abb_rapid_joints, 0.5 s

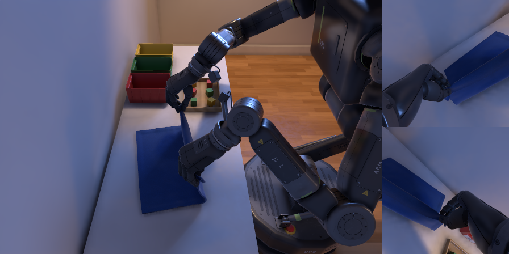R joints 64 16 -64 104 24 -91 59, 521 8 114, 0 0 -100, 99 16 0, 1, tips 15 36 125, 21 52 126, 3 52 125, -12 47 122, -27 49 110. L joints 26 33 -13 126 20 -97 36, 476 264 113, 0 0 -100, -99 -17 0, 0, tips 15 -37 125, 21 -53 126, 3 -52 125, -13 -47 122, -28 -49 109. Torso joints 167. Camera 489 680 689, 0 -71 -70, -100 0 1
T_ROB_R: MoveAbsJ [63.8,16.3,-64.4,104.2,24.1,-91.1,58.6], vmax, fine, tool0;
T_ROB_R: g_MoveTo 0.7;
T_ROB_R: Set_thumb [15.3,36.3,125.2];
T_ROB_R: Set_index [20.8,51.9,126.0];
T_ROB_R: Set_middle [3.5,52.1,124.9];
T_ROB_R: Set_ring [-12.5,46.9,122.0];
T_ROB_R: Set_little [-27.2,49.3,109.5];
T_ROB_L: MoveAbsJ [26.4,33.0,-13.3,125.7,19.6,-97.3,35.7], vmax, fine, tool0;
T_ROB_L: g_MoveTo 0.3;
T_ROB_L: Set_thumb [14.7,-37.1,125.1];
T_ROB_L: Set_index [20.8,-53.0,126.1];
T_ROB_L: Set_middle [3.5,-51.8,125.3];
T_ROB_L: Set_ring [-12.5,-47.2,122.0];
T_ROB_L: Set_little [-28.0,-49.4,109.5];
Set_torso [166.7];

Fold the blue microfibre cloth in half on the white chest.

T_ROB_R: MoveAbsJ [64.9,10.8,-64.7,84.0,23.8,-76.8,51.0], vmax, fine, tool0;
T_ROB_R: g_MoveTo 0.0;
T_ROB_R: Set_thumb [16.6,54.0,119.5];
T_ROB_R: Set_index [19.9,41.7,122.0];
T_ROB_R: Set_middle [3.8,48.7,123.5];
T_ROB_R: Set_little [-27.1,49.3,109.5];
T_ROB_L: MoveAbsJ [31.0,29.9,-16.4,108.8,16.4,-85.9,32.6], vmax, fine, tool0;
T_ROB_L: g_MoveTo 0.0;
T_ROB_L: Set_thumb [17.0,-55.3,118.4];
T_ROB_L: Set_index [20.1,-42.7,122.1];
T_ROB_L: Set_middle [4.0,-47.4,123.1];
T_ROB_L: Set_ring [-12.5,-47.8,121.9];
T_ROB_L: Set_little [-28.0,-49.3,109.5];
